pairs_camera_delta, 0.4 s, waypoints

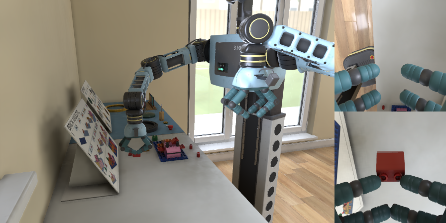R -120 175 979, 3 98 18, 98 -6 18, 20, tips 19 -17 109, 19 19 109, -19 7 104, -19 -7 104. L 211 19 645, 1 96 26, -97 8 -24, 22, tips 19 19 109, 19 -19 109, -19 -19 109, -19 19 109. Base. Camera 511, -1 -96 -27

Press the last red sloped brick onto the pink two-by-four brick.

R: position x=+21 y=-46 z=+5 rotation rx=+0.4 ry=+17.6 rz=+4.6 grip=-15 thumb thumb_x=+0 thumb_y=+8 thumb_z=-5 index index_x=+0 index_y=-13 index_z=-9 middle middle_x=+0 middle_y=-1 middle_z=+0 ring ring_x=+0 ring_y=+1 ring_z=-1 | L: position x=+0 y=+0 z=+0 rotation rx=-0.1 ry=+0.0 rz=+0.0 grip=+1 thumb thumb_x=+0 thumb_y=+0 thumb_z=+0 index index_x=+0 index_y=+0 index_z=+0 middle middle_x=+0 middle_y=+0 middle_z=+0 ring ring_x=+0 ring_y=+0 ring_z=+0 | base forward=+0 left=+0 turn_left=+0.0
